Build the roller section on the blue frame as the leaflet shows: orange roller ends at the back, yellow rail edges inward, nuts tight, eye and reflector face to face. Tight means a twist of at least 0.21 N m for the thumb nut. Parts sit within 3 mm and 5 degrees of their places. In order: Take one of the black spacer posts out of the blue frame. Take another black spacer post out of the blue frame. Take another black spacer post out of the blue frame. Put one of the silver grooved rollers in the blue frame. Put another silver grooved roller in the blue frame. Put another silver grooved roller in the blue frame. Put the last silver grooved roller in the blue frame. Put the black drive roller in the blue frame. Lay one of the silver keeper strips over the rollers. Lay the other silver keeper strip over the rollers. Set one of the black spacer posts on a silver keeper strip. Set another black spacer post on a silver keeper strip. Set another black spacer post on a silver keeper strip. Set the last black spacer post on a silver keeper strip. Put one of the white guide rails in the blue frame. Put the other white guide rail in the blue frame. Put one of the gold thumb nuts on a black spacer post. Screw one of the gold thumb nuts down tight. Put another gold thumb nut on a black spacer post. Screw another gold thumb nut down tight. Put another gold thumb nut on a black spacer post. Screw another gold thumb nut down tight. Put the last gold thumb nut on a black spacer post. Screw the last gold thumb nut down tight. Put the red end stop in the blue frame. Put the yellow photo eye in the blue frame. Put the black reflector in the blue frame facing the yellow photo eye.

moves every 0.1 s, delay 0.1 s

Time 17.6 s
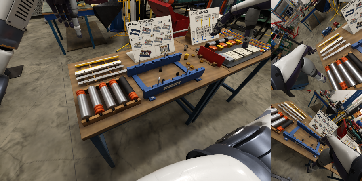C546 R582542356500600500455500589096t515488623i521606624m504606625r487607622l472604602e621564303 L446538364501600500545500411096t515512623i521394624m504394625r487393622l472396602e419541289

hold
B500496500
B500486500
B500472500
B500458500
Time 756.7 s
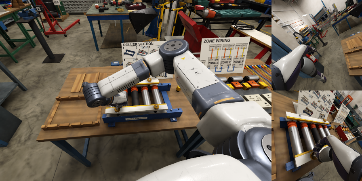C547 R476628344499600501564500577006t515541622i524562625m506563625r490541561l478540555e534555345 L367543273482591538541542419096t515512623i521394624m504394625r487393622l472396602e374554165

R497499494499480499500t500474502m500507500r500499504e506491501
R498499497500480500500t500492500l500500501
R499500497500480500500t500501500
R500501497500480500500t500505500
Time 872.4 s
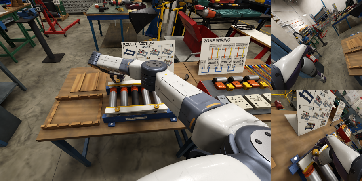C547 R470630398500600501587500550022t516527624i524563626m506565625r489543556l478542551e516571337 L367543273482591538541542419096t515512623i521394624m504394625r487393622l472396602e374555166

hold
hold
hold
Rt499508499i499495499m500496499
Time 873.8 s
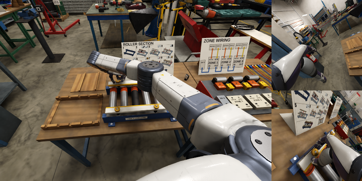C547 R470630398500600500589501545040t515520624i523575625m506574626r490541561l478540556e514571337 L367543273482591538541542419096t515512623i521394624m504394625r487393622l472396602e374555166

R501500500500471500500r500500502l501500502
R501501499500462500500r500500502
R500500500500454500500
R500500500500450500500l500500501e554493510
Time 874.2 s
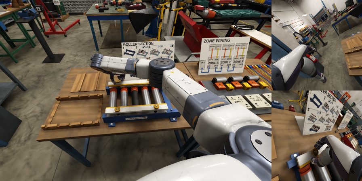C546 R470630398500600500572500570039t515520624i524574625m506574626r490540565l479540558e527570342 L367543273482591538541542419096t515512623i521394624m504394625r487393622l472396602e374555166

R500500500500448501500
R500500499500448501500
R500500500500447501500e545494501
R500500501500448501500
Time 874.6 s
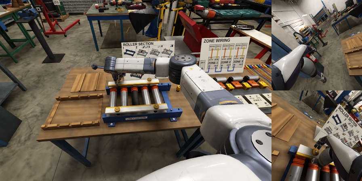C546 R470631398500600500503500600039t515520624i524574625m506574626r490540566l479539559e547568345 L367543273482591538541542419096t515512623i521394624m504394625r487393622l472396602e374555166

R501499501500451501500
R500499501500455501500e519492499
R500499502500458501500
R500498502500462501500
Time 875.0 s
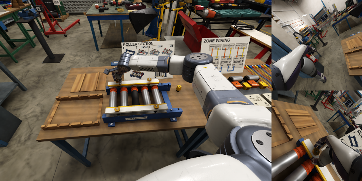C546 R470631397501600500439501579039t515520624i524574625m506574626r490540566l479539559e559566344 L367543273482591538541542419096t515512623i521394624m504394625r487393622l472396602e374555166

R500499502500463501500
R500499502500464500500
R499500501500463500500
R499500500500462500500
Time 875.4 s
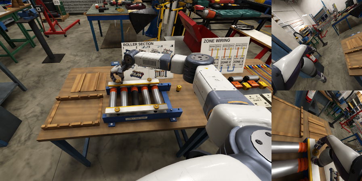C546 R470631398501600500408501539039t515520624i524574625m506574626r490540566l479539559e559568344 L367543273482591538541542419096t515512623i521394624m504394625r487393622l472396602e374555166

R499501500500463500500
R499500500500467500500
R499500500500474500500
R500500500500482500500
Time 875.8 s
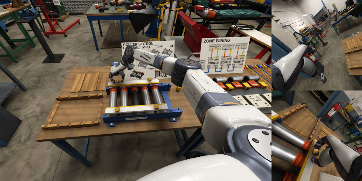C546 R470631398500600500400500496039t515520624i524574625m506574626r490540566l479539559e547572344 L367543273482591538541542419096t515512623i521394624m504394625r487393622l472396602e374555166

R500500500500491500500
hold
hold
R501500500
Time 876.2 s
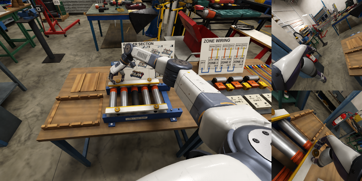C546 R470631398500600500403500475039t515520624i524574625m506574626r490540566l479539559e540572344 L367543273482591538541542419096t515512623i521394624m504394625r487393622l472396602e374555166

hold
hold
Rt500504500i500496500m500494499
Rt500505500
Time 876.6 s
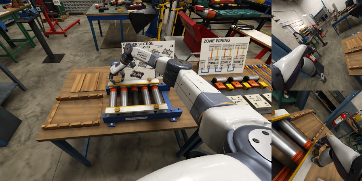C546 R470631398500600500403500475039t515520624i524574625m506574626r490540566l479539559e541572344 L367543273482591538541542419096t515512623i521394624m504394625r487393622l472396602e374555166

Ri500496500
Rt500504500i500496500m500496500
Rt500504500i500496500m500496500
Rt500504500i500496500m500501500
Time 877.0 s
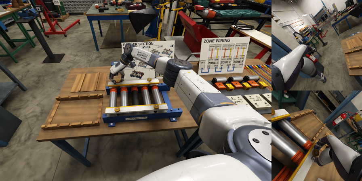C546 R470631398500600500403500475027t515525624i524568625m506568625r490540566l479539559e541572344 L367543273482591538541542419096t515512623i521394624m504394625r487393622l472396602e374555166

Rt500499500i500496500
R500500500500507500500i500495500
R500500500500515500500t500502500i500499500m500499500
R501500500500525500500t500509498i500499499m500497499r500500498l500500499
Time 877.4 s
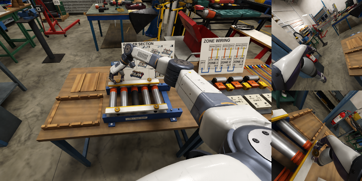C546 R470631398500600500402500480027t515525625i524564626m506569625r490540566l479539559e542572344 L367543273482591538541542419096t515512623i521394624m504394625r487393622l472396602e374555166

R501500500500533500500i499499499m500496499r500500497l500500497
R501500500500537500500i499496499e534491500
R500500500500538501500t501507499i499495499m500496499r500500497
R500500500500537501500t502508499i499493499m500495499r500500497l501501498
